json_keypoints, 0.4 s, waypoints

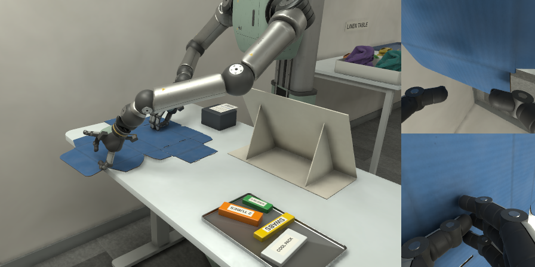R 490 -106 769, 62 25 -75, 69 28 67, 0, tips 0 -5 143, 23 -1 146, 0 8 149, -23 -1 145. L 762 163 785, 50 -41 -76, -12 84 -53, 40, tips 0 30 129, 23 -99 132, 0 -28 130, -23 -101 131. Base. Camera 822 1364 1361, -32 -87 -38, -94 34 2
{"right": {"points": [415.7, -136.3, 858.5, 483.0, -109.1, 762.5, 496.9, -103.5, 775.8], "thumb": [0.0, -4.6, 143.1], "index": [23.0, -0.7, 145.6], "middle": [0.0, 7.9, 148.9], "ring": [-23.0, -1.0, 145.1]}, "left": {"points": [701.4, 212.0, 876.5, 758.2, 188.0, 769.2, 765.4, 137.3, 801.4], "thumb": [0.0, 30.1, 128.9], "index": [23.0, -99.4, 132.0], "middle": [0.0, -28.1, 130.5], "ring": [-23.0, -101.0, 130.7]}, "base": [0.0, 0.0, 0.000]}

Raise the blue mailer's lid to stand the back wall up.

{"right": {"points": [420.1, -129.9, 862.2, 487.5, -102.3, 766.3, 501.6, -96.7, 780.0], "thumb": [0.0, -0.5, 141.5], "index": [23.0, -0.4, 144.8], "middle": [0.0, -0.3, 144.6], "ring": [-23.0, -0.4, 145.2]}, "left": {"points": [697.7, 220.5, 874.6, 754.7, 198.1, 766.8, 763.0, 146.4, 799.7], "thumb": [0.0, 30.7, 128.8], "index": [23.0, -103.0, 128.6], "middle": [0.0, -28.3, 130.5], "ring": [-23.0, -103.3, 128.4]}, "base": [-0.5, 0.0, 0.000]}
